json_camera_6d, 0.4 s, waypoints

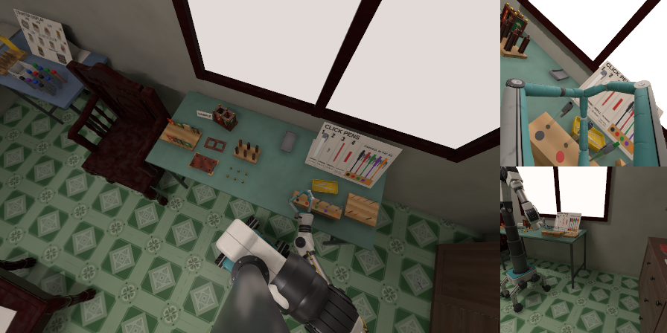R 288 109 1149, 8 -92 39, 98 0 -20, 0, tips 0 -6 167, 5 3 167, -5 3 168. Base. Head 39 69. Camera 2038, 0 -36 -93
{"arm": {"position": [0.288, 0.109, 1.149], "rotation": [-0.183, -0.398, -0.899, 0.980, 0.003, -0.201], "gripper": 0.000, "thumb": [0.000, -0.006, 0.167], "index": [0.005, 0.003, 0.167], "middle": [-0.005, 0.003, 0.168]}, "base": [0.000, 0.000, 0.000], "head": [0.683, 1.200]}

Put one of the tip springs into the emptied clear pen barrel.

{"arm": {"position": [0.289, 0.112, 1.152], "rotation": [-0.183, -0.399, -0.899, 0.980, 0.003, -0.201], "gripper": 0.000, "thumb": [0.000, -0.003, 0.165], "index": [0.002, 0.001, 0.166], "middle": [-0.002, 0.001, 0.165]}, "base": [0.000, 0.000, 0.000], "head": [0.683, 1.200]}
